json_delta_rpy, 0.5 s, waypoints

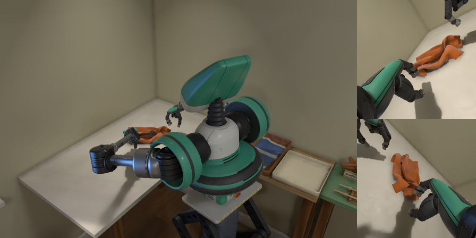R 566 -267 105, -2 -1 -100, 95 32 -3, 42, tips 15 18 125, 24 75 125, 6 75 125, -10 40 66, -21 39 59. L 610 -14 72, 26 -15 -95, -83 47 -31, 41, tips 15 -19 124, 24 -75 125, 6 -75 125, -10 -40 66, -21 -40 59. Base. Camera -599 767 1072, 63 -58 -51, -68 -74 0

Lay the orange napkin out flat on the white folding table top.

{"right": {"position": {"x": -7.2, "y": 5.9, "z": -6.8}, "rotation": {"roll": 0.2, "pitch": -1.4, "yaw": -2.9}, "grip": 0.44, "thumb": {"thumb_x": 0.1, "thumb_y": -0.2, "thumb_z": 0.0}, "index": {"index_x": 0.0, "index_y": 0.1, "index_z": 0.0}, "middle": {"middle_x": 0.0, "middle_y": 0.1, "middle_z": 0.0}, "ring": {"ring_x": -0.1, "ring_y": 0.1, "ring_z": 0.5}, "little": {"little_x": -0.6, "little_y": 0.1, "little_z": 0.4}}, "left": {"position": {"x": 48.1, "y": -21.9, "z": -20.0}, "rotation": {"roll": -3.0, "pitch": -5.3, "yaw": -7.8}, "thumb": {"thumb_x": 0.1, "thumb_y": 0.0, "thumb_z": 0.0}, "ring": {"ring_x": -0.1, "ring_y": -0.1, "ring_z": 0.0}, "little": {"little_x": 0.2, "little_y": 0.0, "little_z": 0.8}}, "base": {"forward": 0.2, "left": 0.2, "turn_left": 0.1}}
